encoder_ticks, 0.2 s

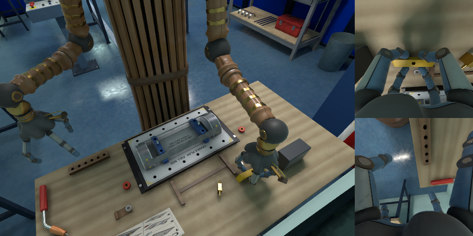R joints -20 -26 52 116 21 -99 15, 300 -520 150, 0 0 -100, 76 -64 0, 149, tips 0 -84 179, 144 0 159, 0 85 179, -146 0 158. L joints 4 8 1 79 0 -86 139, 592 280 34, 0 0 -100, 81 -59 0, 44, tips 0 30 179, 32 0 179, 0 -33 179, -33 0 179. Torso joints 694. Base. Camera 885 -69 813, -65 11 -75, 23 97 -6
1816,1749,2636,3372,2284,926,2221,149,0,-84,179,144,0,159,0,85,179,-146,0,158,2091,2137,2057,2942,2047,1065,3632,44,0,30,179,32,0,179,0,-33,179,-33,0,179,694,0,0,2048

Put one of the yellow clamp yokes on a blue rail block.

1816,1749,2636,3372,2284,927,2221,150,0,-84,179,147,0,157,0,85,179,-145,0,158,2091,2137,2057,2942,2047,1065,3632,36,0,25,179,27,0,179,0,-29,179,-28,0,179,694,0,0,2048
